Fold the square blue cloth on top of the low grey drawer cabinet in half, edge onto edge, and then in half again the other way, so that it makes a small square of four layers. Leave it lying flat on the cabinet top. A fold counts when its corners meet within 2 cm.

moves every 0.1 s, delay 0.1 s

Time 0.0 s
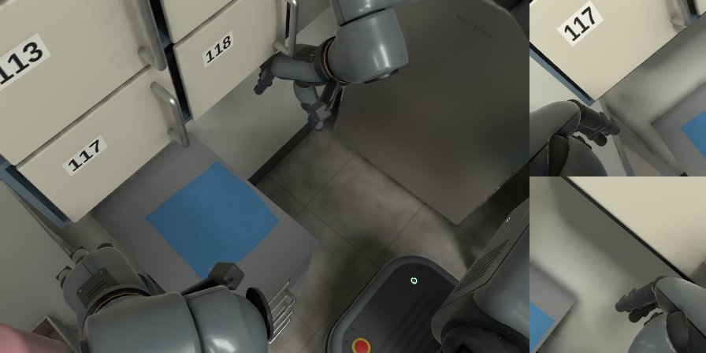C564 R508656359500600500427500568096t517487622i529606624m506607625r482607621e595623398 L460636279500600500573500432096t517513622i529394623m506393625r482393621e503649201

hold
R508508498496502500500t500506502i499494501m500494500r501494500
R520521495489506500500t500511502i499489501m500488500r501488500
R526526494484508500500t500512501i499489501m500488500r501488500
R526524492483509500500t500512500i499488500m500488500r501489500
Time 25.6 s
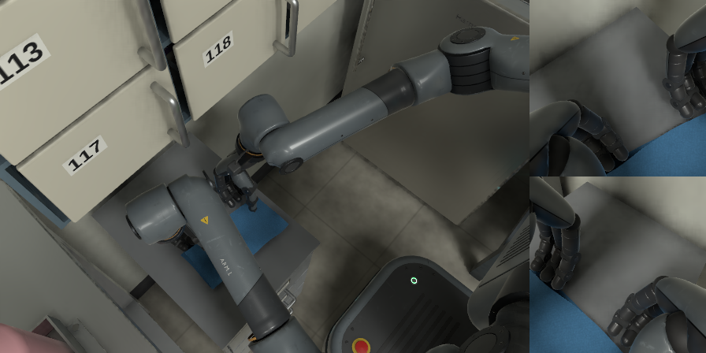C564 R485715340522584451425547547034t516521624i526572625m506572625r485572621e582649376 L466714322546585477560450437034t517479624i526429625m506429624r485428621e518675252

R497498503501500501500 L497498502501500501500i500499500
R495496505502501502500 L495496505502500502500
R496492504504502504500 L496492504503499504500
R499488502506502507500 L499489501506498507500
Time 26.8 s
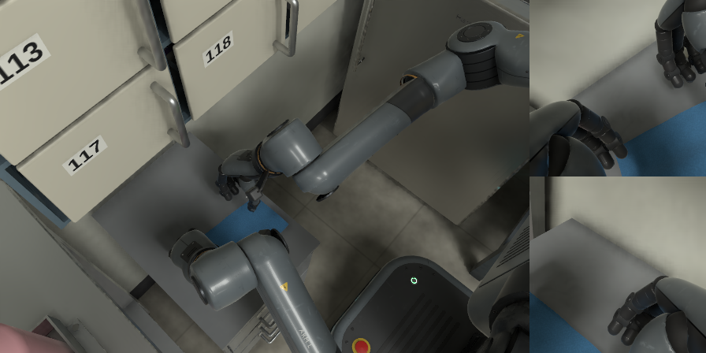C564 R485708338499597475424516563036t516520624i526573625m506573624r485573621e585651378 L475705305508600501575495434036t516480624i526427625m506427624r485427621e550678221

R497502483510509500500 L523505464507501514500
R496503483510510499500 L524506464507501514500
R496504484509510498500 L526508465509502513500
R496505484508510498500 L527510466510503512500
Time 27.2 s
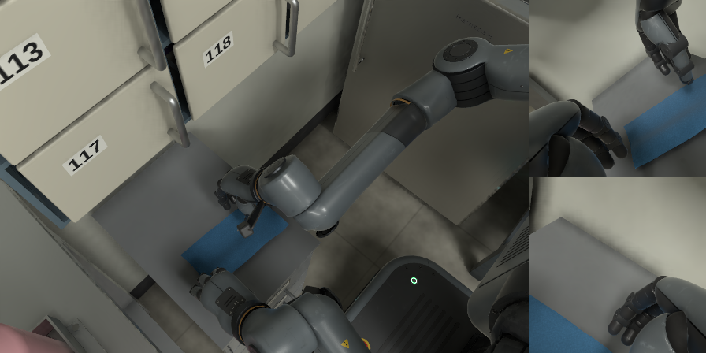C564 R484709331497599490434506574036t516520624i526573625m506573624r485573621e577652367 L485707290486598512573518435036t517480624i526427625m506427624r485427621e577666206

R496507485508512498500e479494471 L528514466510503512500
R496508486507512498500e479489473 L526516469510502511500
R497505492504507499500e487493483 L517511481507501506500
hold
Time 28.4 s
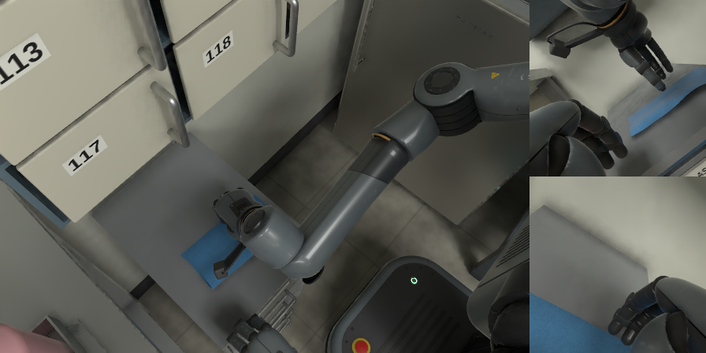C564 R482712325499600501447499585036t516520624i526573625m506573624r485573621e570649357 L496712276471591528566541437036t517480624i526427625m506427624r485427621e593650198

hold
R500511499e498497497
R499521499e496496494
R499520499e498501493
R500514499500499500500e502506495
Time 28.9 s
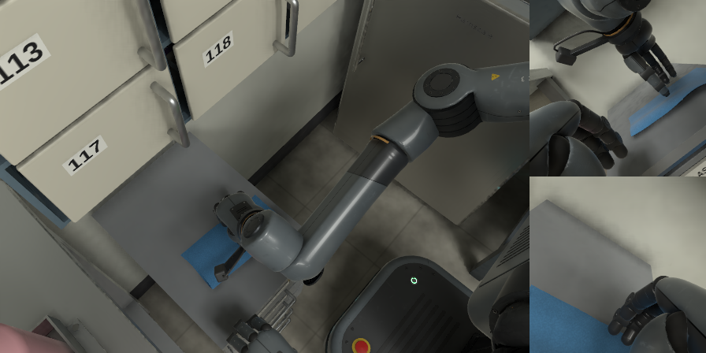C564 R482718325499600501447499585036t516520624i526573625m506573624r485573621e569649355 L496712276471591528566541437036t517480624i526427625m506427624r485427621e593650198

R502508499500493500500
R504504498499486500500 L501500500
R504504498499483499500
R505504498500483499500t500499500
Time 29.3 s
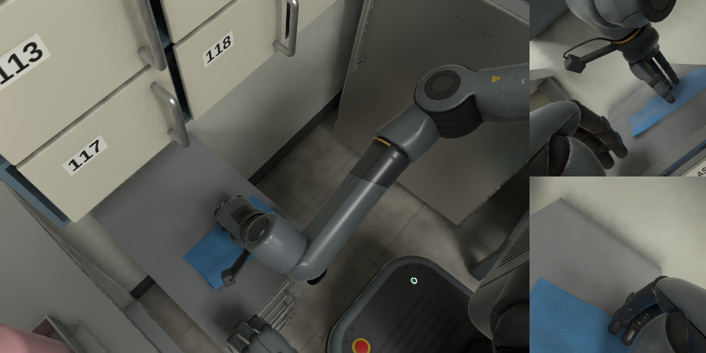C564 R482720324499600501436499577035t517521624i526573625m506573624r485573621e571649359 L496712276471591528566541437036t517480624i526427625m506427624r485427621e593649198

R505504497500483500500
R505504497500483500500
R505504498500483499500t500498500
R505504498499482499500e505493517
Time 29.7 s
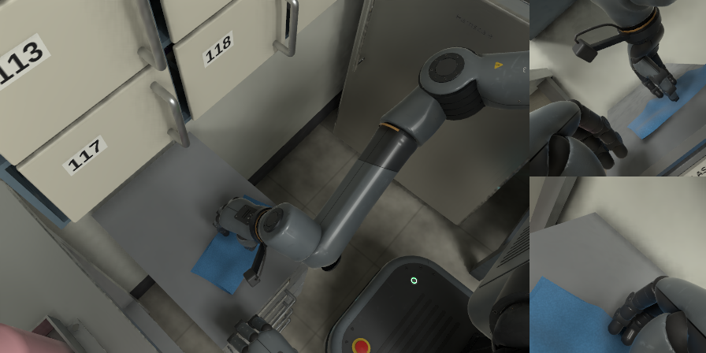C564 R484720323498600501421498561034t517522624i526573625m506573624r485573621e573648365 L496712276471591528566541437036t517480624i526427625m506427624r485427621e593650198

R505504498499483499500t499497500i500499500
R505504498500483499500
R506504498500483499500m500501501
R506504498499482499500
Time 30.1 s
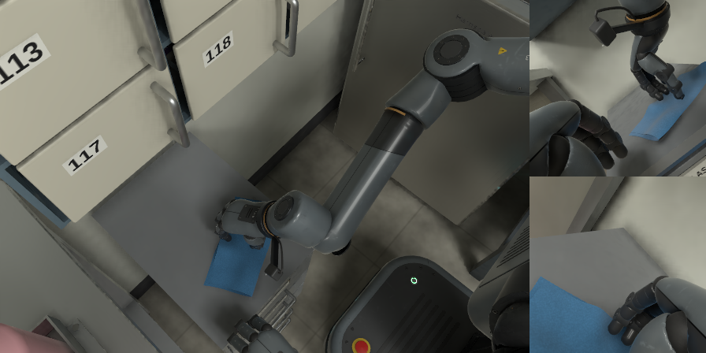C564 R485720322499600501408498539036t517520623i526573625m506573624r485573621e575645371 L496712276471591528566541437036t517480624i526427625m506427624r485427621e593649198

R505504499499482499500e504491513
R505504498500483499500e503490511
R506504498500483499500m500501500e504491511
R507504499499483499500e504491511
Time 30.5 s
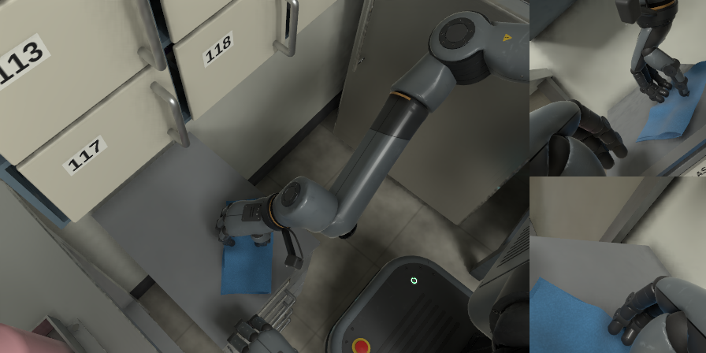C564 R487720321498600501401498514036t517520623i526573625m506573625r485573621e577642377 L496712276471591528566541437036t517480624i526427625m506427624r485427621e593649198

R507503500499483499500t500499500
R507503500500483499500
R507503501500483499500
R508503501500482499500
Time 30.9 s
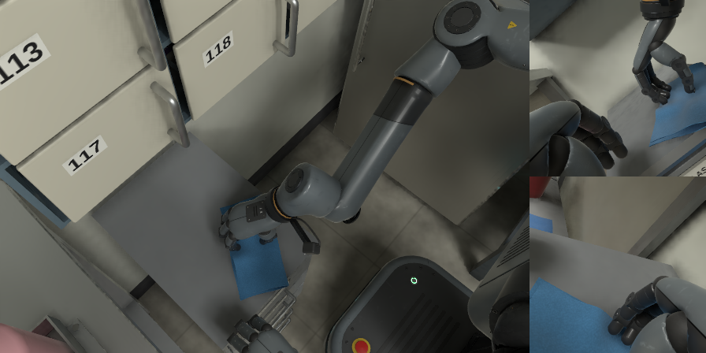C564 R490720321498600500401498485036t517520623i526573625m506573624r485573621e578636382 L496712276471591528566541437036t517480624i526427625m506427624r485427621e593649198

R509503501500482499500
R509503501499483499500e496481505
R509503502500483499500
R509503502500483499500t500500501i500499500
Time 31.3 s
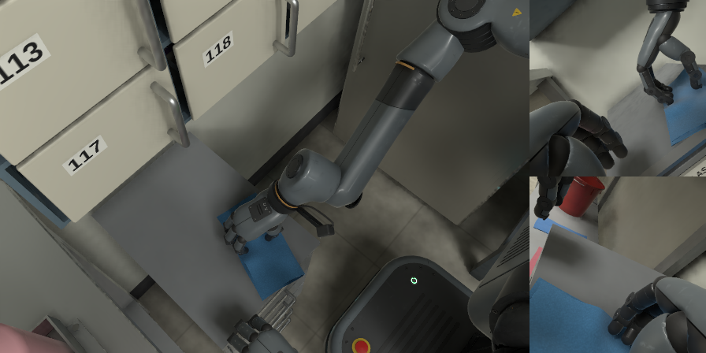C564 R493720321498600500407498462037t517520623i526573625m506573624r485573621e577631384 L496712276471591528566541437036t517480624i526427625m506427624r485427621e593649198

R509503502500483499500
R509503502500484499500
R506503502500490499500t500499500
hold
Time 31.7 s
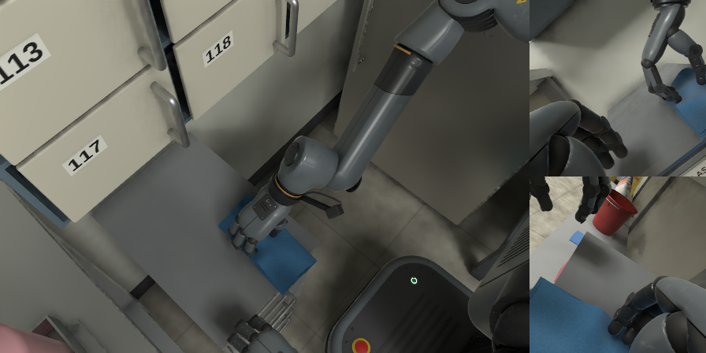C564 R496720322499600500420499441035t517522624i526573625m506573625r485573621e574621384 L496712276471591528566541437036t517480624i526427625m506427624r485427621e593649198

hold
hold
R501500500t500495500i500503500m500503501r500503500
R501496500
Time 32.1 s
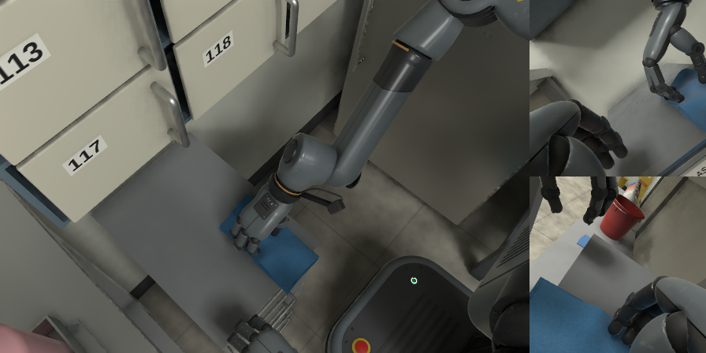C564 R497720322499600499421499438035t517521624i526573625m506574625r485573621e573619384 L496712276471591528566541437036t517480624i526427625m506427624r485427621e593649198

R501489500499500501500i500503500
R502484498498501502500t500499500m500501500
R505486496498507503500t500501500m500500499
R507491495499513503500
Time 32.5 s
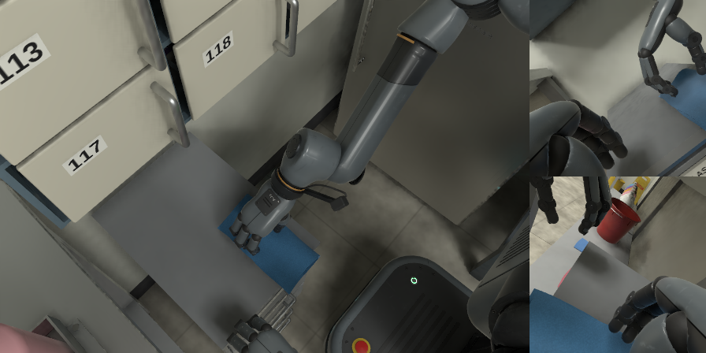C564 R498715322497600498420496440043t517517624i526576625m506576625r485576621e575618386 L496712276471591528566541437036t517480624i526427625m506427624r485427621e593649198

R507495495499516503500
R507497493498516504500
R507499492498516505500
R508499490498517505500
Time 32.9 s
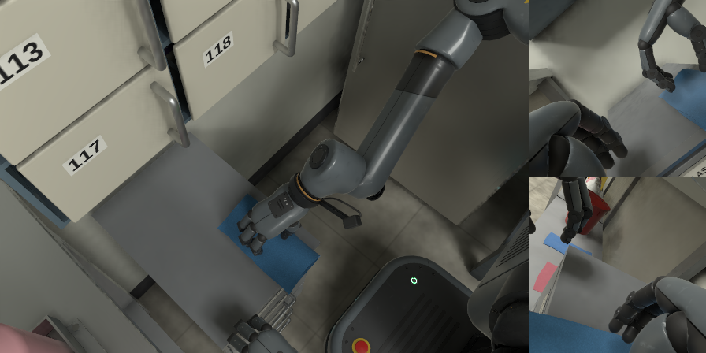C564 R500713319491600496409490461041t517518624i526576625m506576624r485576621e586632391 L496712276471591528566541437036t517480624i526427625m506427624r485427621e593649198

R508499490499517506500
R507500489499516507500e514531490
R508501488499516507500i500499500
R509501489500515507500
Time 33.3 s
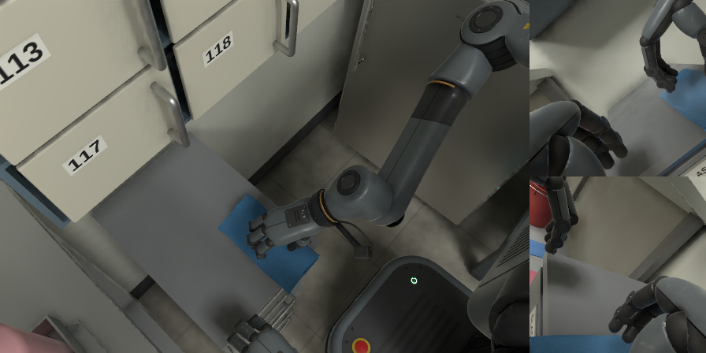C564 R504712314480598498403480489041t517518624i526576625m506576624r485576621e595651386 L496712276471591528566541437036t517480624i526427625m506427624r485427621e593650198

R509500489500514508500
R510501488500514509500 L500500500
R511502489501514509500
R512502489502514509500
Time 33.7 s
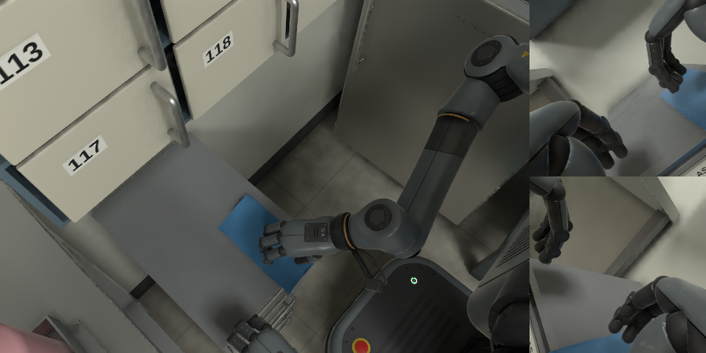C564 R507712310469595502405469508041t517518624i526575625m506576624r485576621e599660381 L496712276471591528566541437036t517480624i526427625m506427624r485427621e593650198

R513503487503513510500
R514504486503513511500e504518476
R514505487503512512500e503515475
R513505488504511513500e503515474
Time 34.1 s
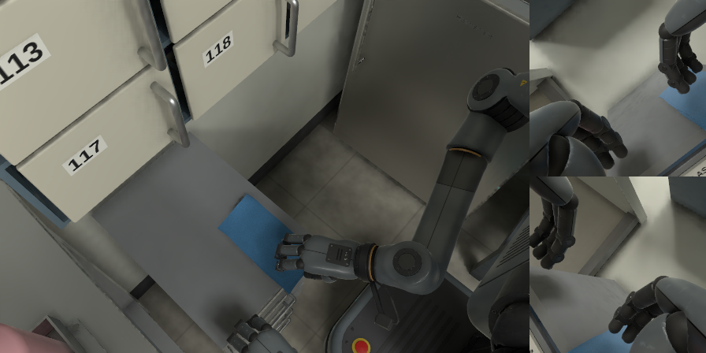C564 R512713305456589513415454525041t517518624i526575625m506576624r485576621e603669371 L496712276471591528566541437036t517480624i526427625m506427624r485427621e593650198

R511506490505510513500e501513475
R508507492506509513500e499510477
R506508495507507514500
R504511496508505514500
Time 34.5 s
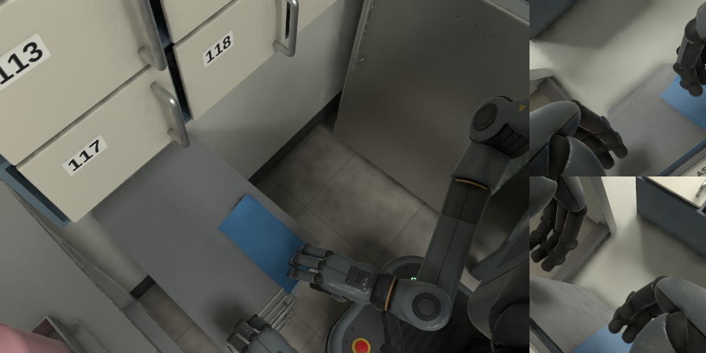C564 R516715301439574529433433532041t517518624i526575625m506576624r485576621e603675358 L496712276471591528566541437036t517480624i526427625m506427624r485427621e593650198

R503513497508504514500
R503513498507503513500
R500511500504502509500
R497508503502501504500
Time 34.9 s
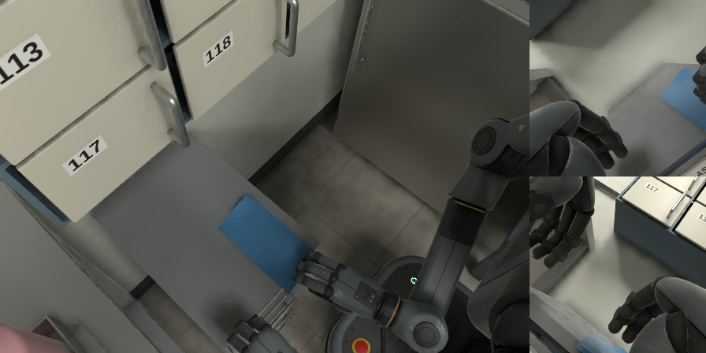C564 R517720300428558538449419528041t517518624i526575625m506576624r485576621e602678349 L496712276471591528566541437036t517480624i526427625m506427624r485427621e593650198

R493506507
R490505511
R492502508
hold
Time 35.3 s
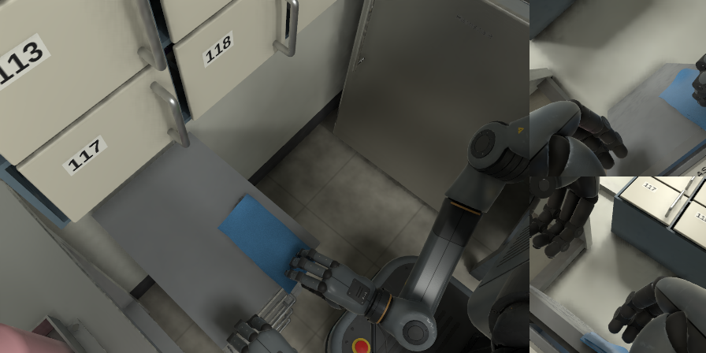C564 R514722304428557539449418527041t517518624i526575625m506576624r485576621e602677349 L496712276471591528566541437036t517480624i526427625m506427624r485427621e593650198

hold
hold
Rt500505500i500495500m500495500r501494500
hold
Rt500505500i500495500m500495500r501494500
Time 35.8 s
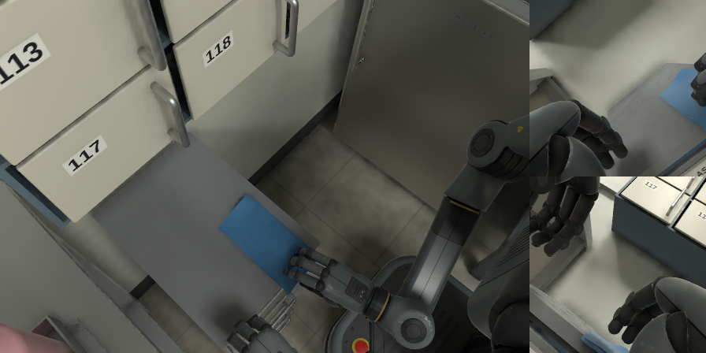C564 R513722304428558539449418527037t517520624i526573625m506574624r485573621e601677349 L496712276471591528566541437036t517480624i526427625m506427624r485427621e593650198

Rt500505500i500495500m500495500r501494500
Rt500505500i500495500m500495500r501494500
Rt500505500i500495500m500495500r501494500
Rt500505500i500495500m500495500r501494500
